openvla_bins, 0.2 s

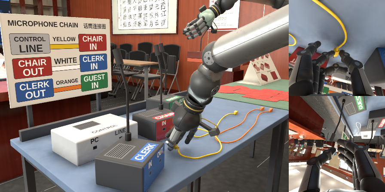R 204 -304 1228, -79 61 4, 31 45 -84, 4, tips 0 -12 145, 23 10 147, 0 10 147, -23 10 147. L 93 143 795, -26 76 59, -60 36 -72, 10, tips 0 15 151, 23 -51 152, 0 -13 147, -23 20 112. Base. Camera 1135, 0 -97 -22

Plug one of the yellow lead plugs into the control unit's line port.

128 128 128 128 128 128 9 128 128 128 128 128 128 128 128 128 128 128 128 128 132 129 128 128 128 0 128 128 128 128 128 128 128 128 128 128 128 128 128 128 128
